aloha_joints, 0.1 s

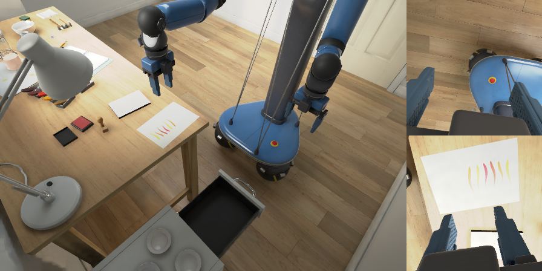R joints -13 51 50 0 -102 -84, 689 -79 414, 0 0 -100, 99 12 0, 48. L joints 17 -4 118 0 -114 -17, 385 308 314, 0 0 -100, 0 -100 0, 94. Torso joints 660. Camera 1037 473 924, -45 -46 -77, -71 70 0
[0.294, -0.067, 2.054, 0.000, -1.987, -0.295, 1.00, -0.221, 0.896, 0.878, 0.000, -1.775, -1.470, 0.51, 0.660]

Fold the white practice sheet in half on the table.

[0.294, -0.062, 2.066, 0.000, -2.004, -0.295, 1.00, -0.221, 0.900, 0.886, 0.000, -1.788, -1.470, 0.51, 0.634]
